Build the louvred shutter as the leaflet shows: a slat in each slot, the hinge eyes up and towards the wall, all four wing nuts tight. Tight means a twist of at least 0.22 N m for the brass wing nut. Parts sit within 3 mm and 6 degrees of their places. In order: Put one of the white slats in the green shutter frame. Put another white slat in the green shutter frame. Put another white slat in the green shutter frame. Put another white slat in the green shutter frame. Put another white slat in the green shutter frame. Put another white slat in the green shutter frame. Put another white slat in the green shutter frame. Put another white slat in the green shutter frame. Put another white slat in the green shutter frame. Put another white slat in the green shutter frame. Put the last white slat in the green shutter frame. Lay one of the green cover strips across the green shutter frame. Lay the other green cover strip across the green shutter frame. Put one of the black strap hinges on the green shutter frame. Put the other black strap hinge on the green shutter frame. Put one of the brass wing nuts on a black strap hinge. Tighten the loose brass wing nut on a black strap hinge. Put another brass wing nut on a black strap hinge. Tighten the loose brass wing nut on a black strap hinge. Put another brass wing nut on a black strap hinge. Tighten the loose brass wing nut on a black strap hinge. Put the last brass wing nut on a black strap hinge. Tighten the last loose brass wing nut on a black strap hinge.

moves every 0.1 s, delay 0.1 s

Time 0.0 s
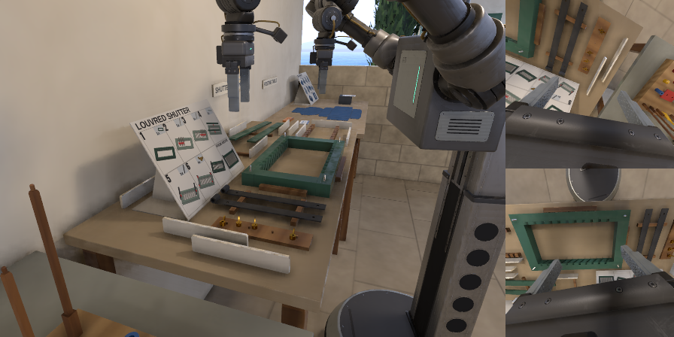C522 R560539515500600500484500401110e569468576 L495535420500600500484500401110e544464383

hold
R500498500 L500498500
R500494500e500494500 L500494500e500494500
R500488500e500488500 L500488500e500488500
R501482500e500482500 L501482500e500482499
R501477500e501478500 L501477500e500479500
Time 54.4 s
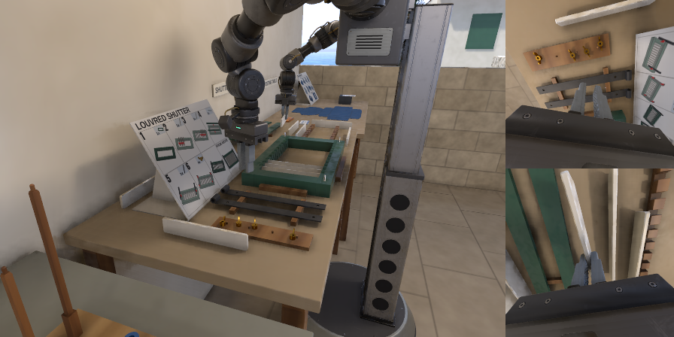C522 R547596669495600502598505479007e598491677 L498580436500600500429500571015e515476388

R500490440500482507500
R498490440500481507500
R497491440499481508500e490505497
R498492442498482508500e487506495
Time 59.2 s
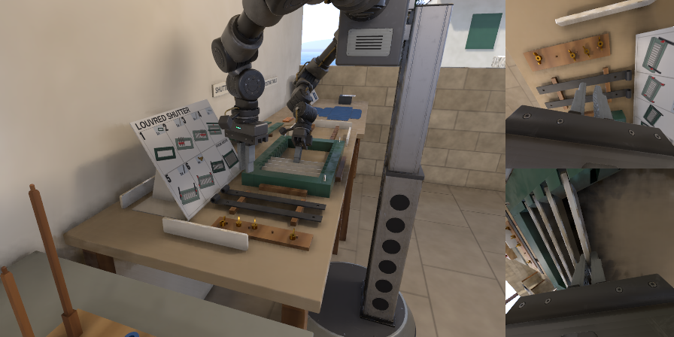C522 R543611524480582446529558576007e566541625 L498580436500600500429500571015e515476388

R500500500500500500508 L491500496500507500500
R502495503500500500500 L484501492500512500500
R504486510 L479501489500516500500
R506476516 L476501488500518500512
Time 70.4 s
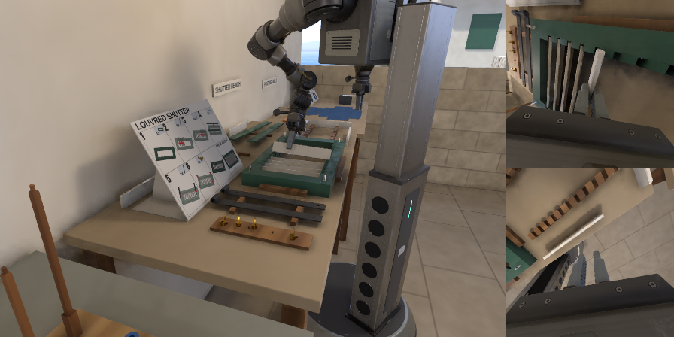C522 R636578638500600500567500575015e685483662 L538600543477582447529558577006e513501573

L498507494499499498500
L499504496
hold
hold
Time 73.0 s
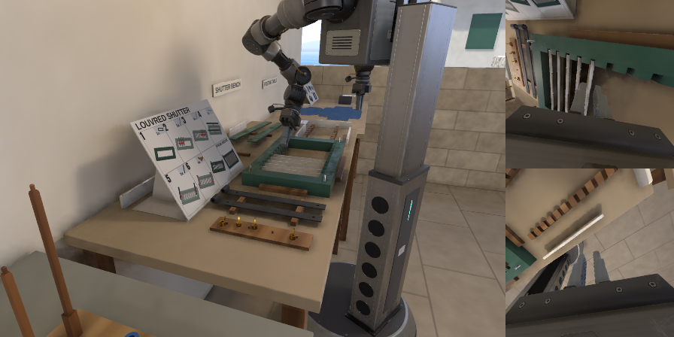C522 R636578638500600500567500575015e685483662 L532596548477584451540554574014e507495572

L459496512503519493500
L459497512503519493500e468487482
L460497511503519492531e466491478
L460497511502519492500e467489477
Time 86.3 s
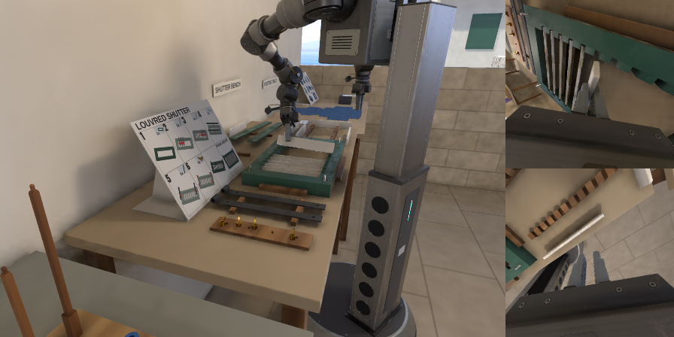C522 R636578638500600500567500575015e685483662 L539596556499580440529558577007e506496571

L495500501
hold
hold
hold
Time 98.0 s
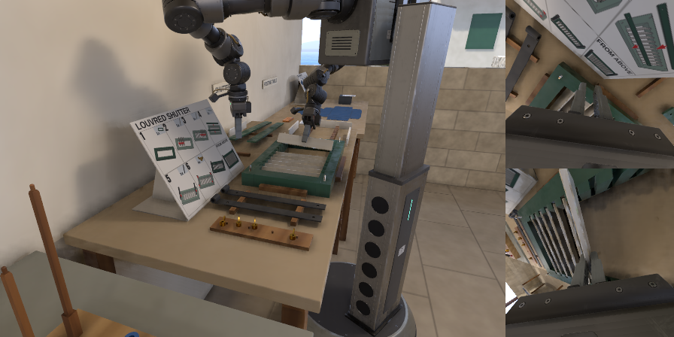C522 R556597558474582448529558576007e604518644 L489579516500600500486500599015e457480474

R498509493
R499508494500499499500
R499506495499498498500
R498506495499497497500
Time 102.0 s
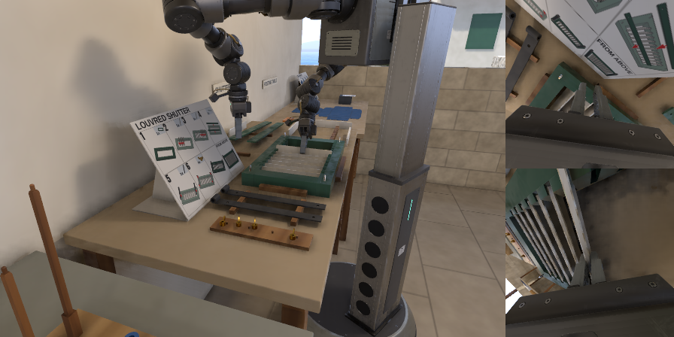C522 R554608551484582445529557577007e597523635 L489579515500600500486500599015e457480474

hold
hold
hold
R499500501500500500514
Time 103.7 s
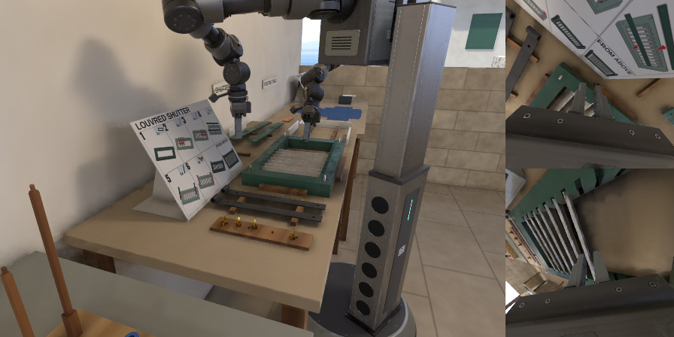C522 R560596564480584449536555575015e603514646 L489579515500600500486500599015e457480474

R527492536506518496500
R528493536506518496500
R529494535506518495512
R532495535505519495500e532486516
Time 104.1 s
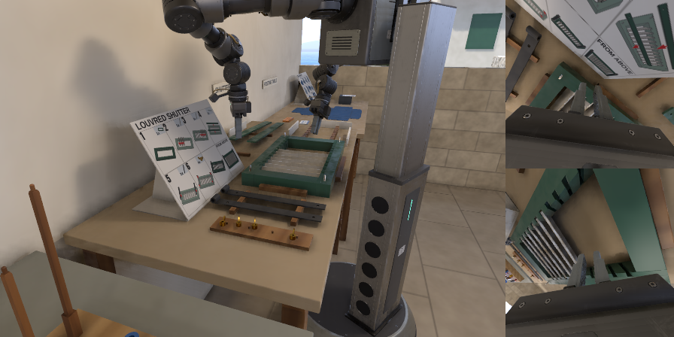C522 R571592579474589462557546568015e617510655 L489579515500600500486500599015e457480474

R533496535505519495500
R531496535505518495500
R529496535505518494500
R529496535504518494500
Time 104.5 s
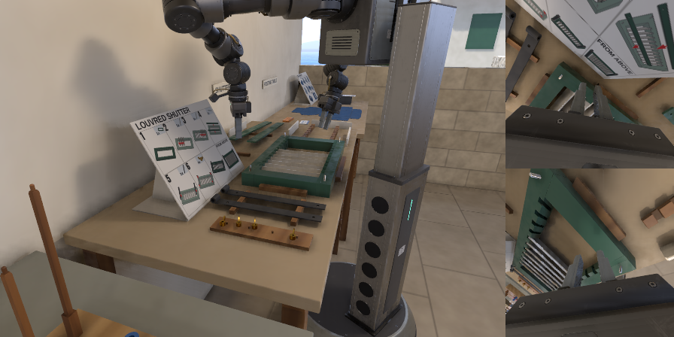C522 R583590593472593476576537553027e631505662 L490579515500600500486500599015e457480474

R529496534504518494500
R530496534503518493500e524481508
R530495535503518493500
R531493535503518493500
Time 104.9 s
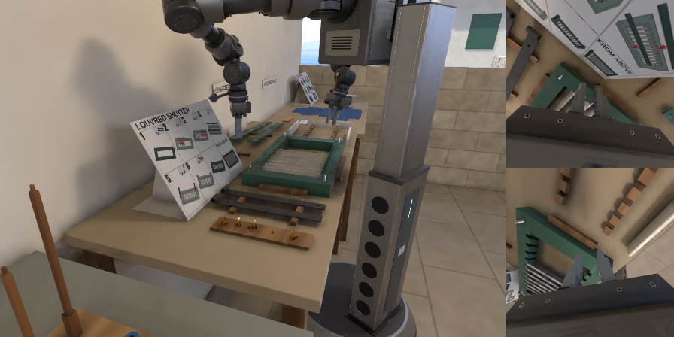C522 R595589607475596487590528533027e642498665 L489579515500600500486500599015e457480474

R532493535502518493500
R532494536502518493500
R533496536501518492500
R533495535501518492500e530479501
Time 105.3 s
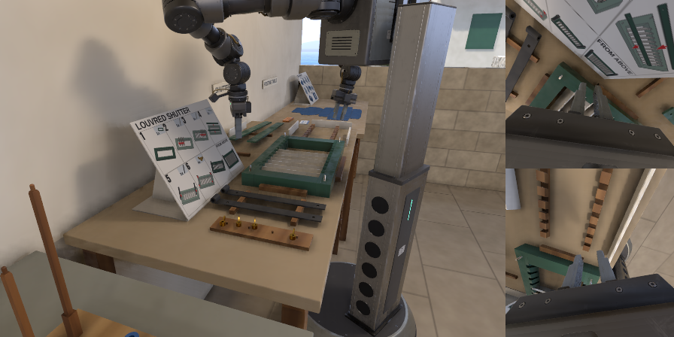C522 R608586621482598495598518510027e655490667 L489579515500600500486500599015e457480473

R532494534501518492500
R532493534501518492500e532487496
R531493533500518493500e533490493
R528493529500517494500e527491493
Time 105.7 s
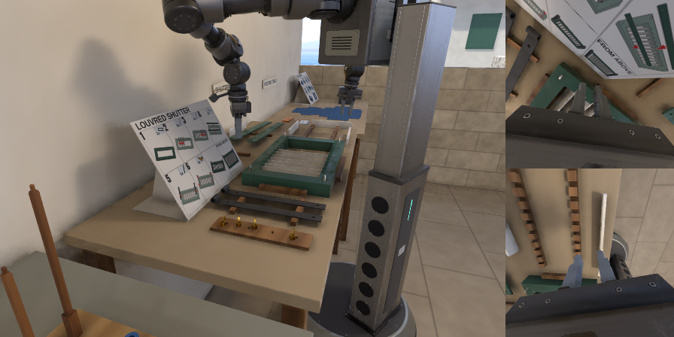C522 R621584636492600499599507485027e668483667 L489579515500600500486500599015e457480474

R524494525500514494500
R517495518500510495500
R510497511500506497500
R504499505 L499500500
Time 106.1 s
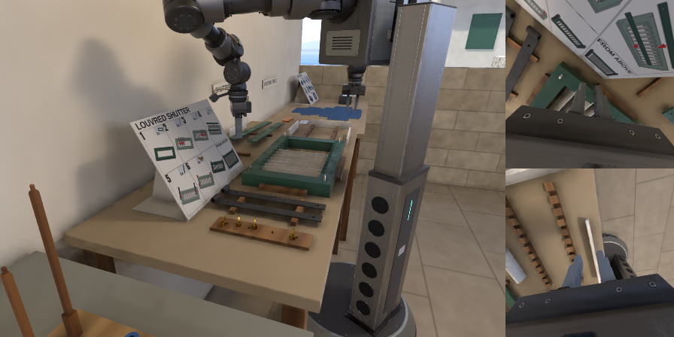C522 R629581645499600500595501467027e678480665 L490579515500600500486500599015e457480474

hold
hold
hold
hold
R498508493500501500500
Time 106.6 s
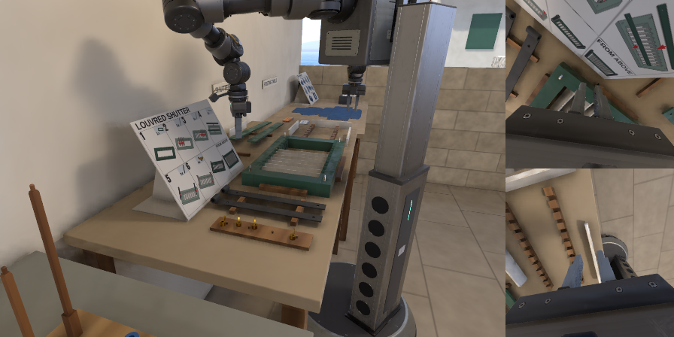C522 R630581645500600500594500466027e678479665 L489579515500600500486500599015e457480474

R494517485
R490527475
R488533468
R488538468
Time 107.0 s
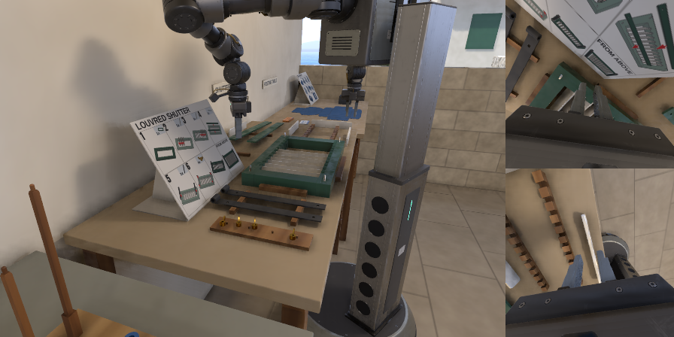C522 R627589638500600500594500465027e673484666 L489579515500600500486500599015e457480474

R490539474
R495539483e481530495
R499536492
R501527497
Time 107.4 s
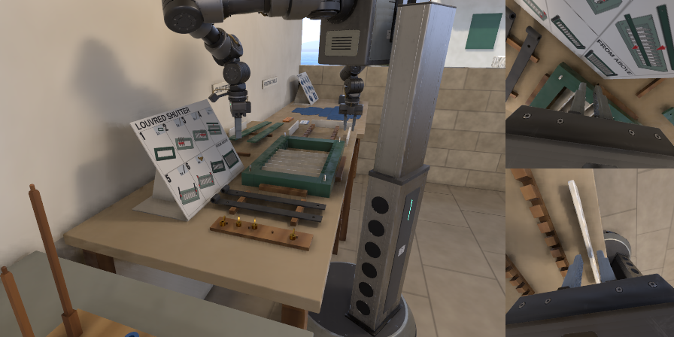C522 R624605629500600500594500465027e662498665 L489579515500600500486500599015e457480474

R501518499
R500508499
R499503499
R499500500
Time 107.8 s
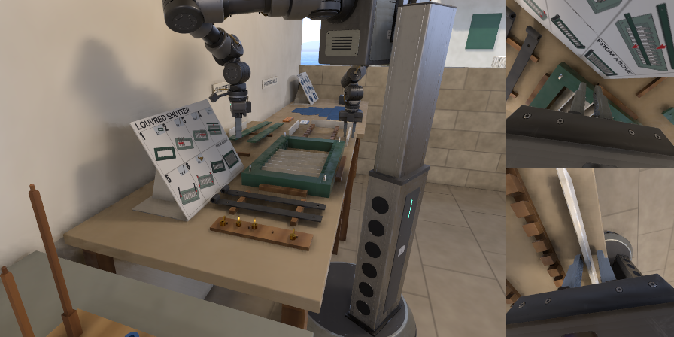C522 R624611628500600500594500465027e661504663 L489579515500600500486500599015e457480474

R500500500500500500473
hold
hold
hold
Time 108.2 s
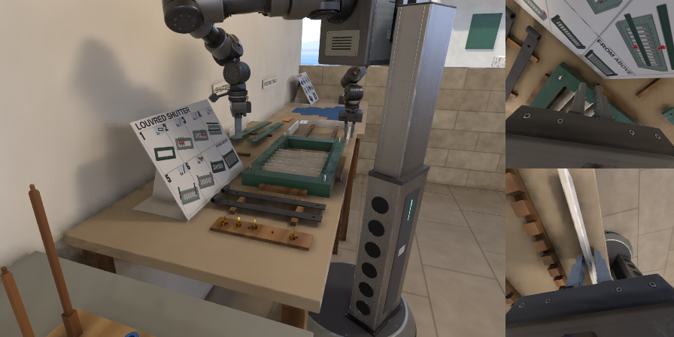C522 R624612628500600500594500465011e661504663 L489579515500600500486500599015e457480474

hold
hold
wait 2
R500487501
R498474500500498500500
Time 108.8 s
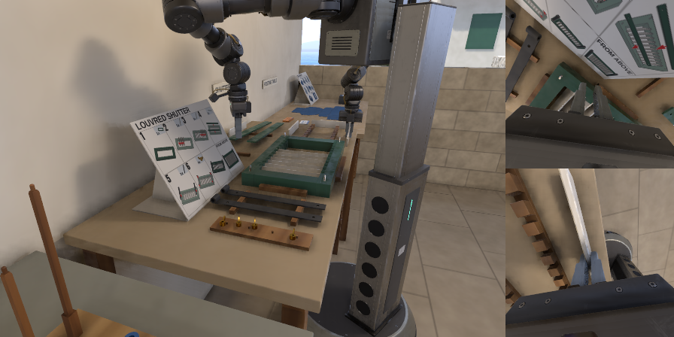C522 R624611628500600500594500465007e661504663 L489579515500600500486500599015e457480474

R490465494501494502500
R482465486501489504500
R476473481501485506500
R474482479501483507500e476497502
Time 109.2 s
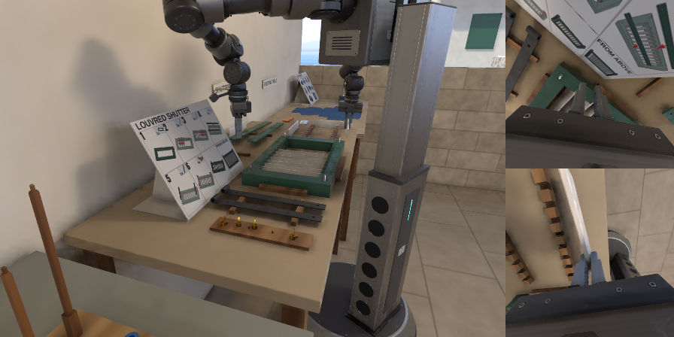C522 R620598625496600501597504475007e660498665 L489579515500600500486500599015e457480474

R473487479501482507500
R472488478501481507500
R472489478501482507500
R473491477500482507500
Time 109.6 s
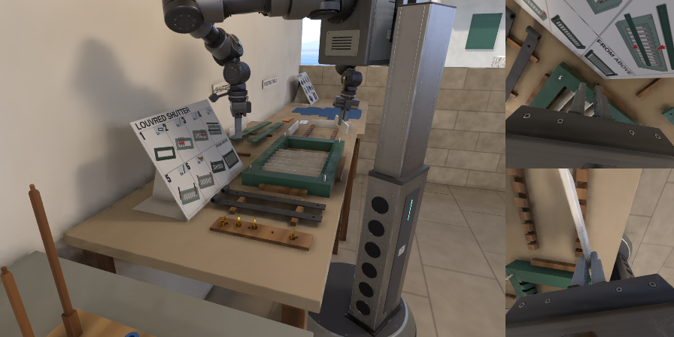C522 R609593617486599500599514501007e650497666 L489579515500600500486500599015e457480474

R473492477499482508500
R475492477499482508500
R475493477498482508500
R475493477498482507500
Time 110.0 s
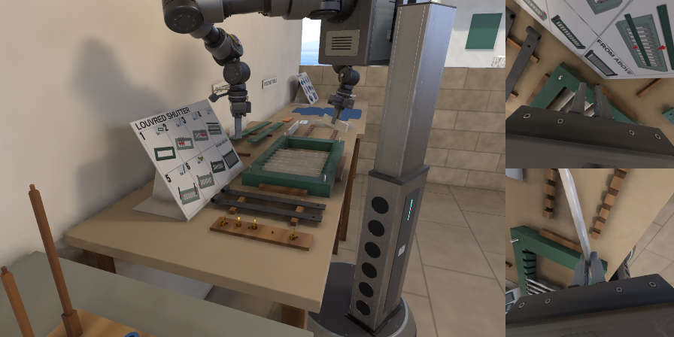C522 R598589607477597494594524525007e643500665 L489579515500600500486500599015e457480474

R474495477498482507500e486506497
R475496476497482507500
R474498476497482507500
R474499476497482507500
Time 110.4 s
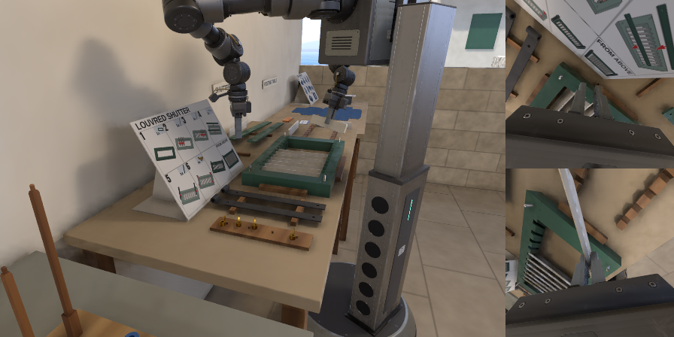C522 R588588598470594484582534547007e637503663 L489579515500600500486500599015e457480474

R475500475496482507500
R475500474496482506500
R475500475496482506500
R476500476495482506500e482506493
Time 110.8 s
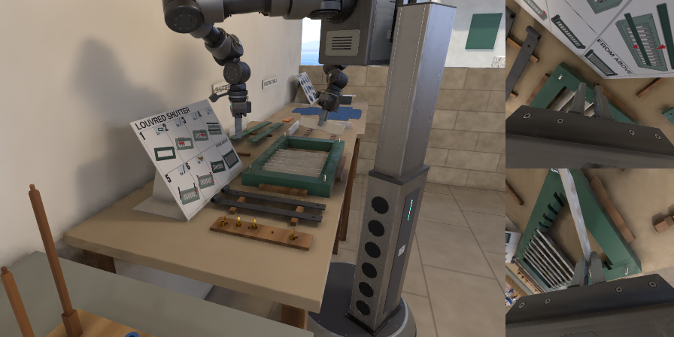C522 R577588587468590472564543564007e632508661 L489579515500600500486500599015e457480474

R476501475494482506500
R475503475494482505500
R476507474494482505500
R477510475495484504500
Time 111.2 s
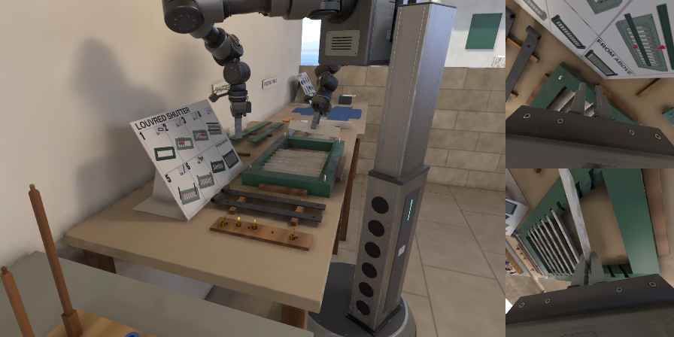C522 R567589577471585457543552574007e623511657 L489579515500600500486500599015e457480474

R482515477497488503500
R486517480498493502500
R492516485499497501500
R496511491
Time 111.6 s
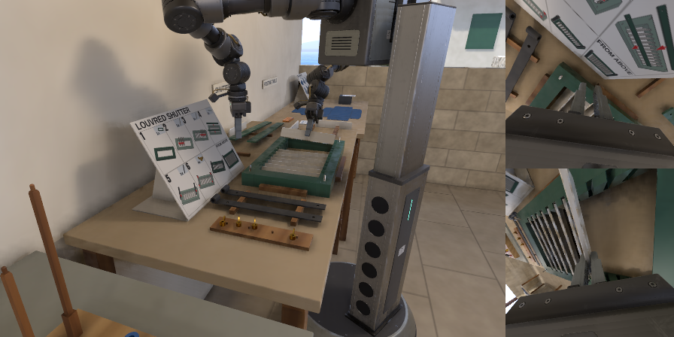C522 R560595568475582449529557577007e615517651 L489579515500600500486500599015e457480474

R498506496500500501500
hold
hold
hold
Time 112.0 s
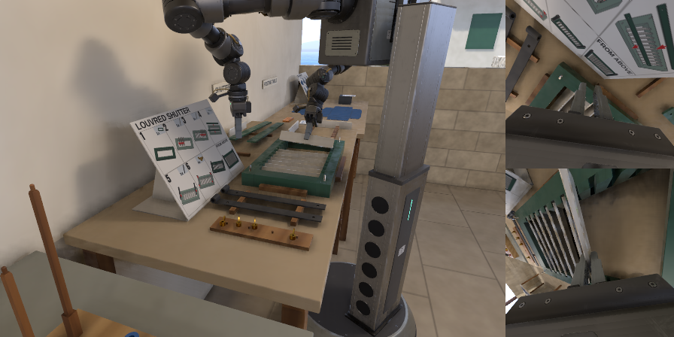C522 R560597566474582449528557577007e614519649 L489579515500600500486500599015e457480474

R499504497
R498508494
R499509493
R501507494500499499500
R501507494499498497500
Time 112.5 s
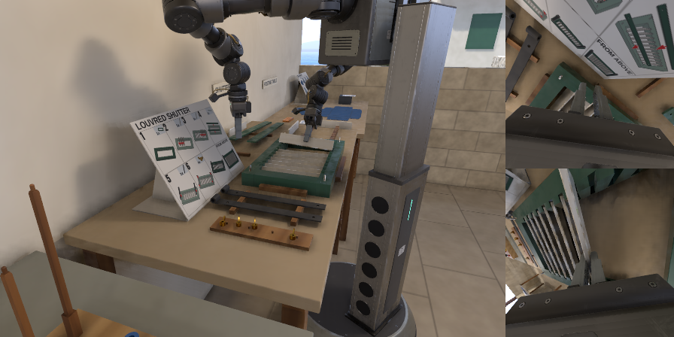C522 R559600565474582449529557577007e613521647 L489579515500600500486500599015e457480474

R499507495498497496500
R498507496
R498506496500499498500e492500495
R499504497e494499497
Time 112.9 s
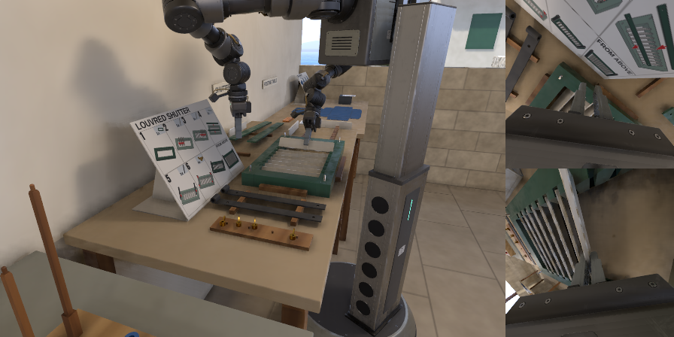C522 R559603563479582446528557577007e610523645 L489579515500600500486500599015e457480474

R499501499500500500500
hold
hold
R499507495
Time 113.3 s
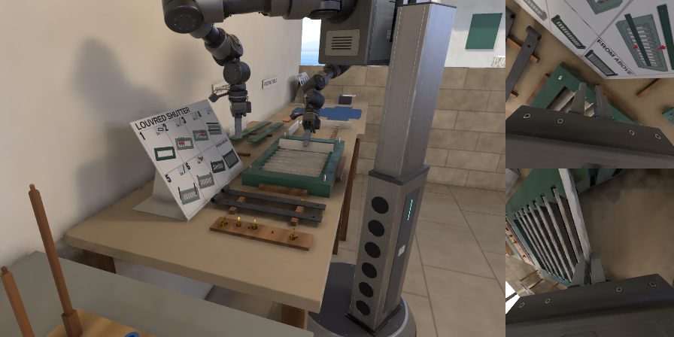C522 R558604562480582447529557577007e609523644 L489579515500600500486500599015e457480474

R497515490
R496518488
R496515490
R497509494
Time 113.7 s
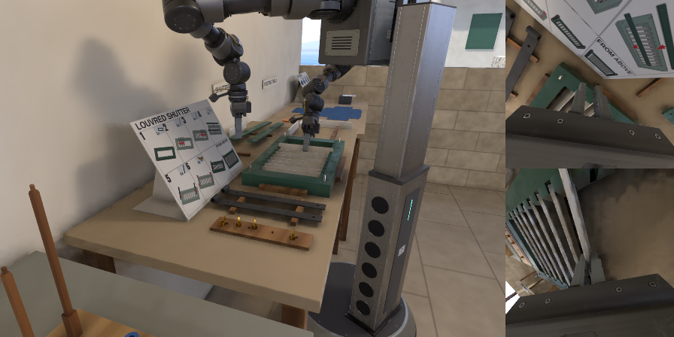C522 R558608559480582446529557577007e608526640 L489579515500600500486500599015e457480474

hold
hold
hold
hold
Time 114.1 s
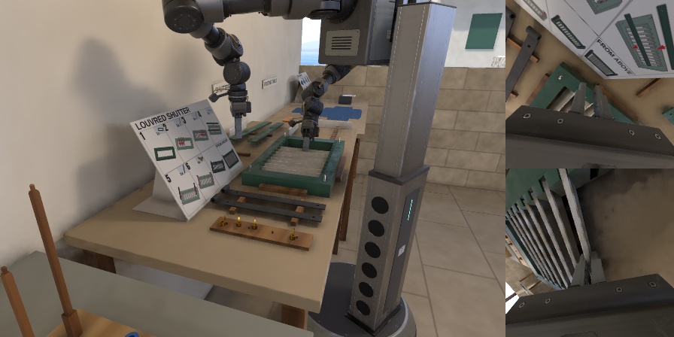C522 R557611557480582447529557577007e607528639 L489579515500600500486500599015e457480474

R500500500500500500515
R500500500500500500508
hold
hold
hold
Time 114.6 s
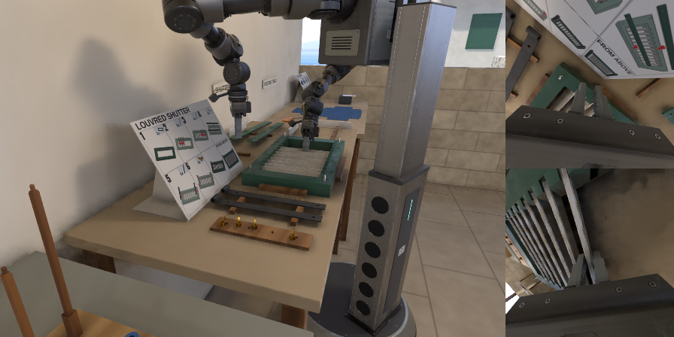C522 R557611557480582447529557577015e607528639 L489579515500600500486500599015e457480474

hold
R502494504
R504484510
R507473520500501500500
R510465529500502499500
